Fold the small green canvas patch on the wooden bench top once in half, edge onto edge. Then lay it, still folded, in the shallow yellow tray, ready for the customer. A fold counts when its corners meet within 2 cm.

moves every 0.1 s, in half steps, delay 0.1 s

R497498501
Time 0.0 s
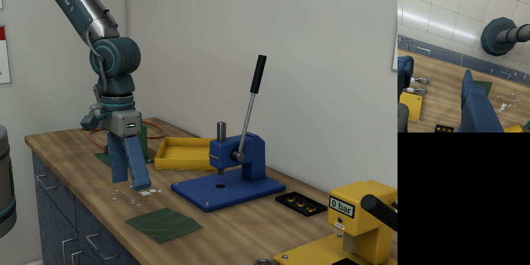C516 R458590473500600500447500585090e396460504

R501500512500508500500
R507506526502518501495
R517514548502534501500
R527522567504548502497
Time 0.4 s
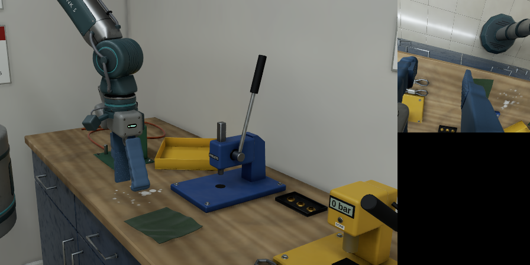C516 R460592477500600501457499590085e398461506

R532526580504558502500
R535530584504560500497
R533534583504560500500
R533536583505560498497
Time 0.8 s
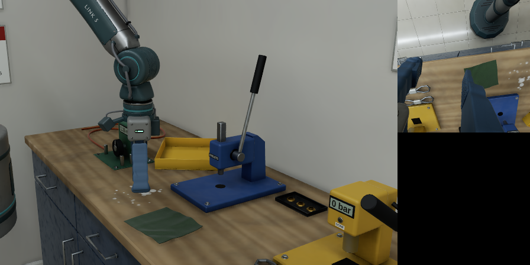C516 R468598493499600503497497600079e405465512

R532540580505558498500
R531544578505556498497
R528548574505554498500
R527548569504550495500
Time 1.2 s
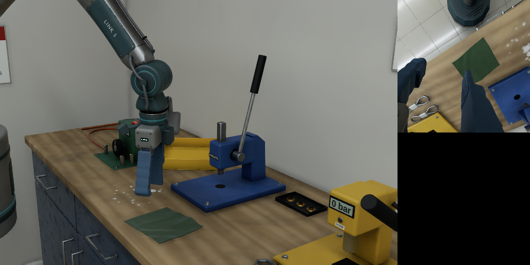C516 R475608509502600506536494593073e412471518

R523548562504546495500
R521548557504542497497
R520550550504536497500
R518552545502532496500
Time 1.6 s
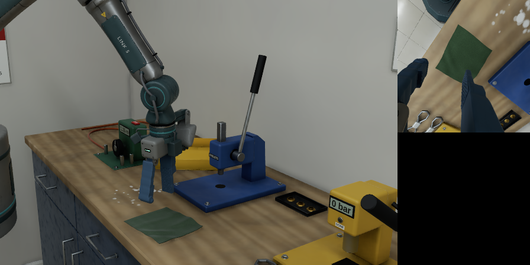C516 R480618520505600507561491578070e419478523

R515556538502528496500
R512558535502524496500
R509554527501518498500
R506542519501514498500
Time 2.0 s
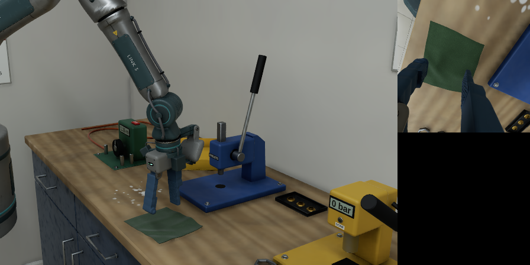C516 R483630527507599507574490567070e425487527

R502524510
R497508505
hold
hold
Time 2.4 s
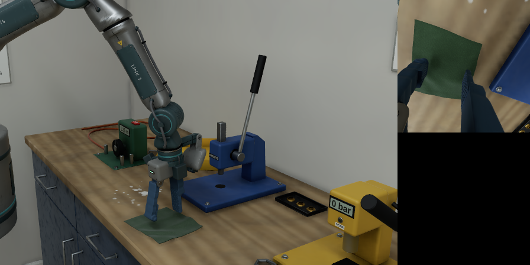C516 R484634528508599507576489564070e426489528

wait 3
R496496500
R496494500
hold
R496496500
hold
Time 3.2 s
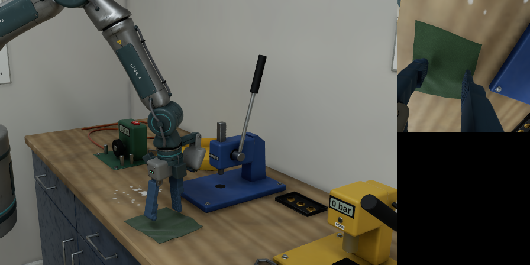C516 R484633528508599507576489564070e426489528

hold
R497498501
R498502499500502500500
R497506496
R497508496500502500500
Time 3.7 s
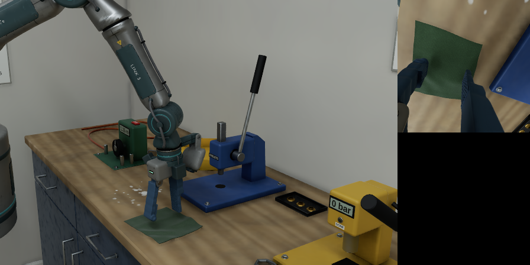C516 R484634528508599507577489564070e427490528

R497510496501502498500
R497510496
R495510496500502500500
R497508496
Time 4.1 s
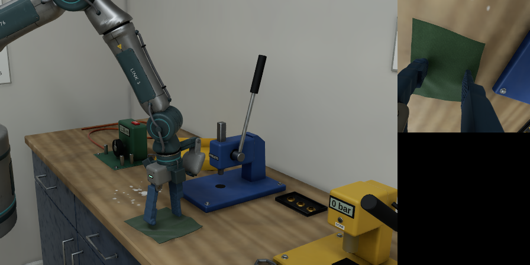C516 R483637527508599507577489563070e427491527

R497508496500504500500
R497508496
R496508498
R497510501
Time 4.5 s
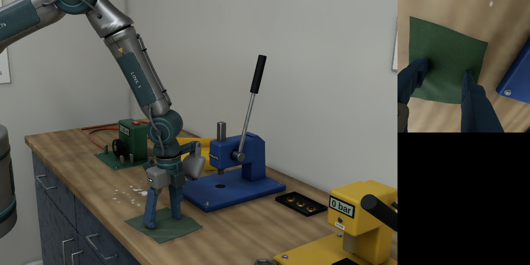C516 R483639526508599507578489561070e428493527

R497510501
R497498501
hold
R497498501
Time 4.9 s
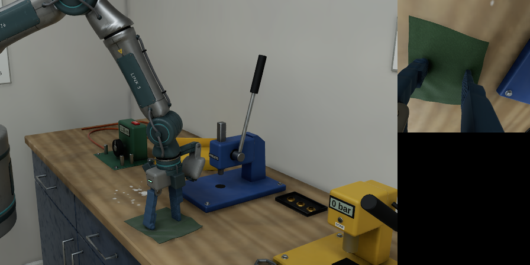C516 R484639526508599507578489561070e428493527

hold
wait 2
R497504501
R497508501
hold
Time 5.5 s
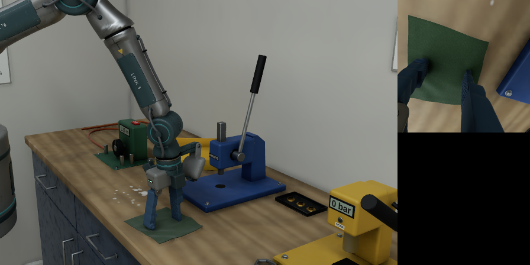C516 R483639526509599507578489561070e428493527

hold
R497510501500500500493
R496510500500500500486
hold
R496512503499500502482
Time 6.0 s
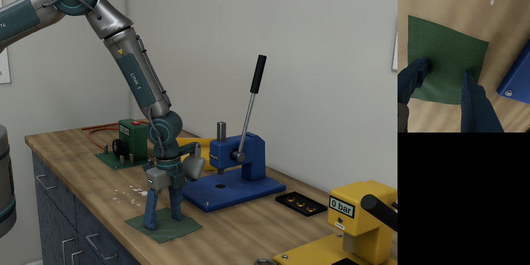C516 R483639526508599506578490561061e429493527

R500512504
R499512506502500496492
hold
R498510504504498497494
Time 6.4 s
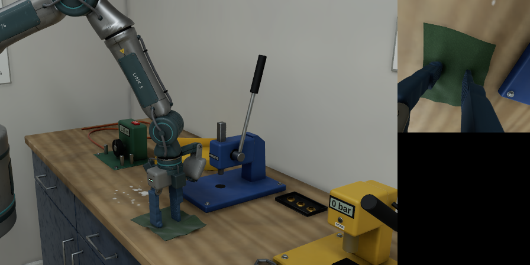C516 R483639526507600505579492561043e429494527

R498512504504498495500
R498510504504500495495
R498512504504500495500
R498510504504500495496
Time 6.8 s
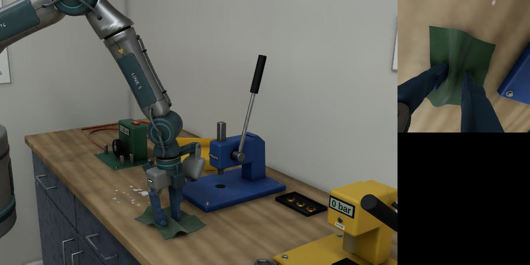C516 R483639526508599506578489561032e429493527

R496510503505500494500
R496510503505500494496
R496510505506500492500
R497510505509500491496
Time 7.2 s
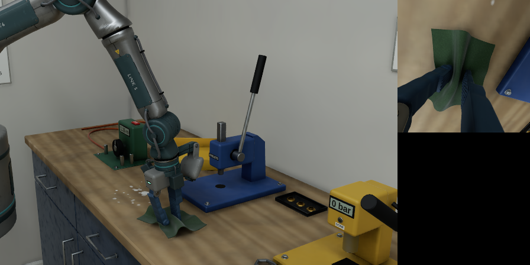C516 R483639526512599509578485561024e428493525

R497510505510500489500
R497510505511498487496
R496510505513498486500
R496510503514500485496
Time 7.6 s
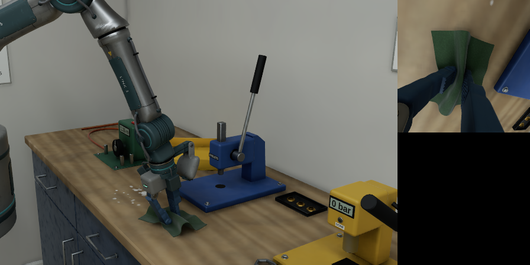C516 R483639526520597515576475560016e427492522

R496510503515500483500
R496510503513500482500
R499510502510500489500
R499510502504500495500
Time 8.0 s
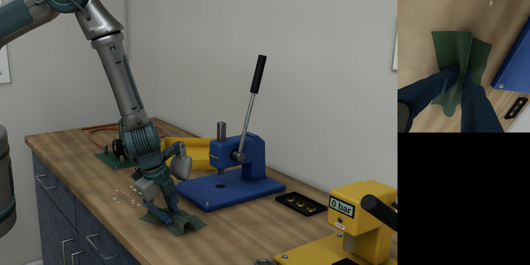C516 R483639526531592524572461557011e427492518

R498510504
hold
hold
R498510504503500499489
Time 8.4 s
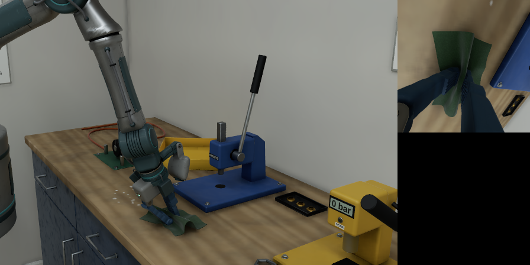C516 R483639526531592524572461557011e427492518

hold
hold
hold
hold
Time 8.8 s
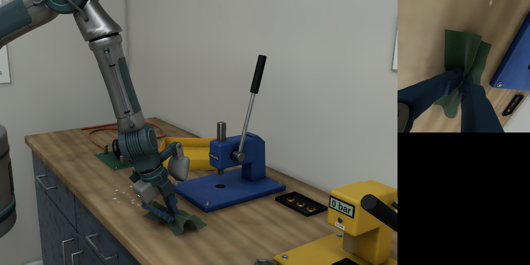C516 R483639526532591525572459556003e427492517

hold
R497506501
R499498502501498498500
R499484502502498496500
R496462503502496496500
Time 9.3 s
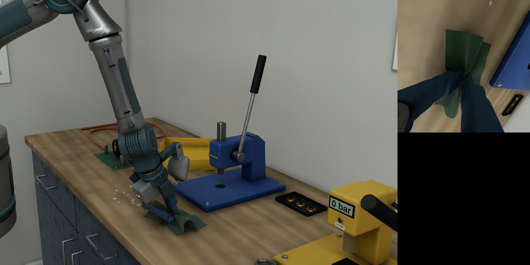C516 R483639526532591526571459556003e426492517

R495446502502492496500
R493448501504488497500
R493462505504482497500
R493474510504474495500
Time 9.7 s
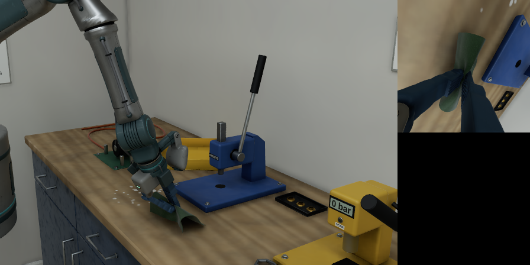C516 R483630527533590529567456560003e422485516

R491482518507468495500
R490488520507464495500
R489490523509462495500
R489492523510462494500
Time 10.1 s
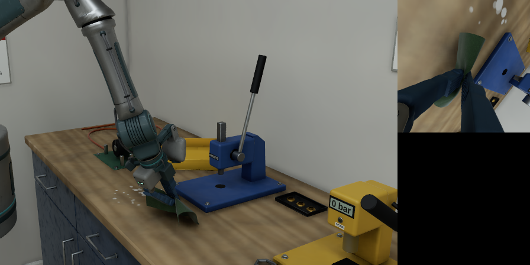C516 R482627530528587539551451571003e422486514

R488492521512468493500
R490492515515474492500
R490502502521484493500
R486516482527492491500
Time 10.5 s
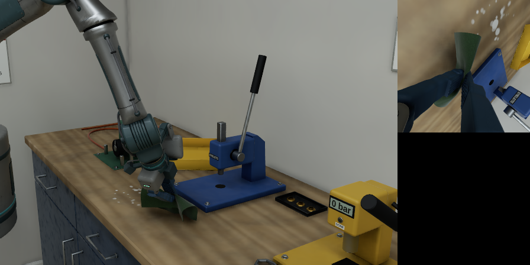C516 R481626534523582552532443575003e424489510

R483528463527498491500
R480530450520500492500
R478528449512500495500
R478524454
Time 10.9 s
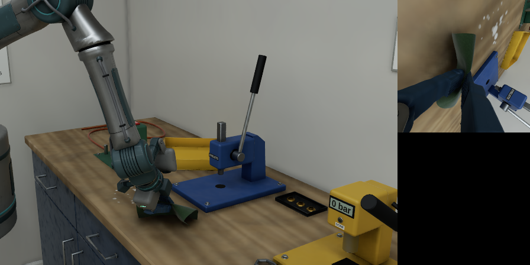C516 R478632526526571565527430566003e424499498

R481518462
R486510469
R488504479495500502510
R494498490490500502500
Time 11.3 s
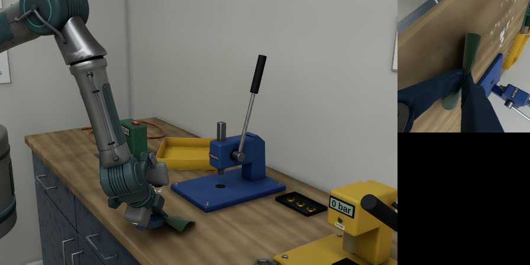C516 R474635519527570566527429565003e423502493

R495490496484500506515
R495484493478500509500
R492480489472500511510
R492482489470500512500
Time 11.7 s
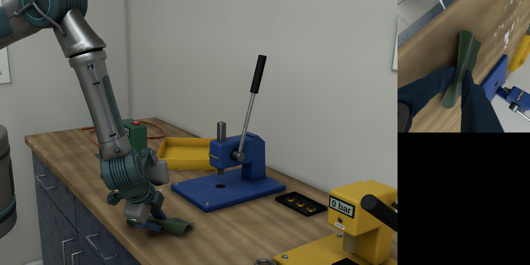C516 R474634517523579557530439573022e422495497

R493486496466500515512
R497490501463500516500
R500492509462500515507
R500496509460500514500
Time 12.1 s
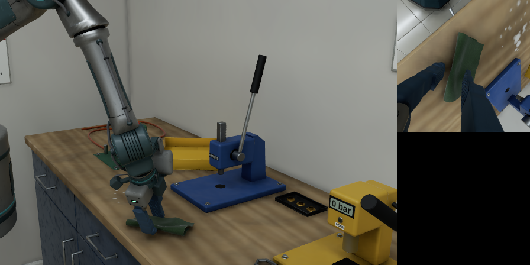C516 R473632516514592537535460585044e422487508

R499500511462500515500
R502502510462500515500
R502502505471500510500
R501500503482500505500
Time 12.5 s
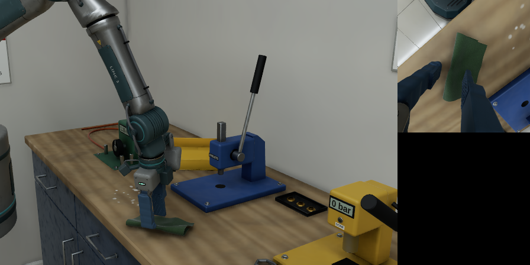C516 R474632518505599513538486592047e423486520

hold
R496498500
hold
R498498504500500500522
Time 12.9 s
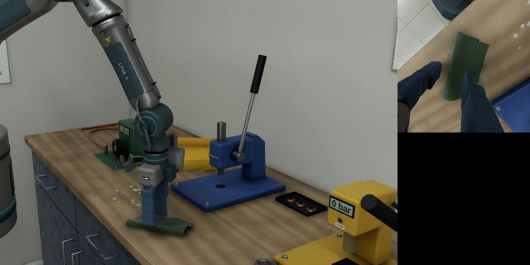C516 R474632518503600508538491592047e424486521

R508500520503498499500
R516502535505498498535
R517504537505498498500
R515506532504498497536
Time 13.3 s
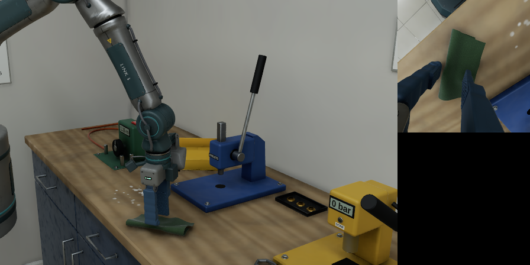C516 R477633522504599510537489592049e425487523

R508508520
R501510512503498499500
R500512504
R499516502
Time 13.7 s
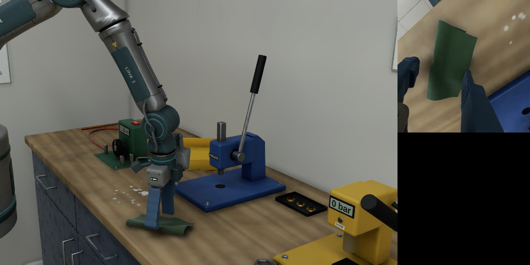C516 R479635526504599512536487593083e426490524

R499520502
R496520503500500500497
R496512498
R494504495498500499491
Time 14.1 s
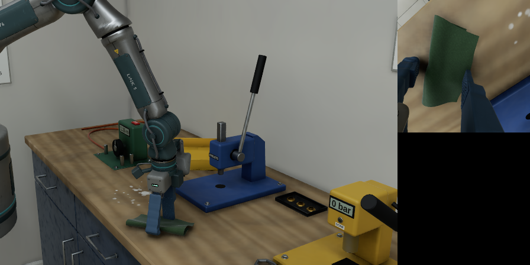C516 R479639526504599512535487593080e428493524

R494504490
R491504487497500501493
R490504484496502503500
R488504483495502502495
